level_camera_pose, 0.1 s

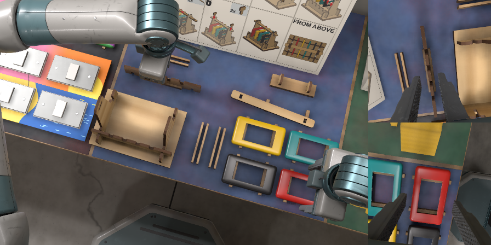R 297 941 52, 0 100 0, -27 0 -96, 81. L -34 922 316, -1 100 0, -27 0 -96, 30. Base. Camera 1001, 2 98 21, 100 -2 0
R574735263500600500473500404081 L492731329499600500473500404030 B500500500

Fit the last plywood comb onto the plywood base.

L492736329
